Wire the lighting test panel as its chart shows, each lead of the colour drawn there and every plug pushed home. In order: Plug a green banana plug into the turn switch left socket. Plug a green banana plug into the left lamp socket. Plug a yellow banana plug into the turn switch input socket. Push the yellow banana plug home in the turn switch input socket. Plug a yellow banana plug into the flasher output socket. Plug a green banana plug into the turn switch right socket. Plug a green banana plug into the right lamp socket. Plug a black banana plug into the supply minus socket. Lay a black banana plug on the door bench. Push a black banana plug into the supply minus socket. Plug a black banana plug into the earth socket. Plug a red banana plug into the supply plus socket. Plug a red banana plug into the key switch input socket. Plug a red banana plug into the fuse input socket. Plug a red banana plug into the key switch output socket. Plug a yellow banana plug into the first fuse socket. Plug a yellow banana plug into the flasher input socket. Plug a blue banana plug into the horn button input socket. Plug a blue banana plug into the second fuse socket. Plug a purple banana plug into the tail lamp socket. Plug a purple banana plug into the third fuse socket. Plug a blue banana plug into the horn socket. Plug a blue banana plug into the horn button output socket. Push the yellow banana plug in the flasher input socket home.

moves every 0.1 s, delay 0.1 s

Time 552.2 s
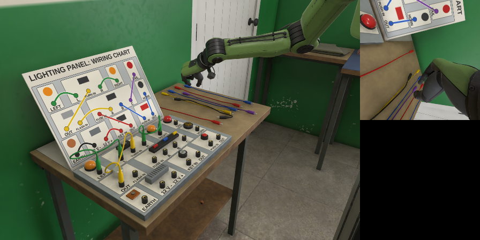C528 R513605520520580556405501532010t515529624i515565625m506544574r490540566e602548484

R501501498502491500500
R501501496503488501500
R502501495504485501500
R503501494504483500500
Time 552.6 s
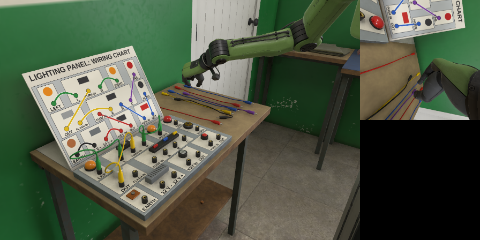C528 R513605519512579560402500520010t515529624i515565625m506544574r490540566e605546486

R503502494504481500500
R504502494504481500500
R504501494504481500500
R504500494504481500500
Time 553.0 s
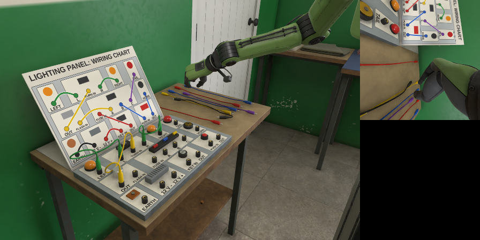C528 R514605516495575566400500493010t515529624i515565625m506544574r490540566e611541490

R505500494503481500500
R505500494503481500500
R505500494503482500500
R506499494503482499500
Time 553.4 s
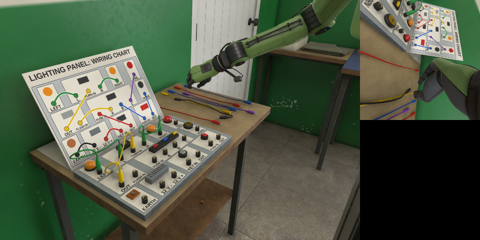C528 R515605514476571566406501465010t515529624i515565625m506544574r490540566e615534494

R506498494503481499500
R506498494502481499500
R507498494502481499500
R508498494502481500500
